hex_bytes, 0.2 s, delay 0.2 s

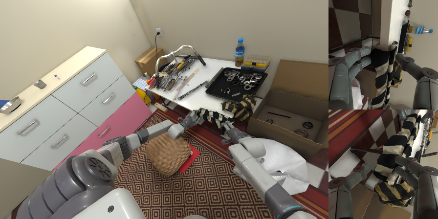R 109 764 411, -22 57 79, -15 -82 55, 44, tips 0 -31 145, 12 30 147, -12 30 147. L -36 769 567, 67 34 66, 24 -94 24, 46, tips 0 32 145, 12 -31 147, -12 -31 147. Camera 1123, -28 71 65, 93 36 0

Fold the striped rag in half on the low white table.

801800801800800800BBA800800800800800800800800800801800800800800800B67800800800800800800800800800
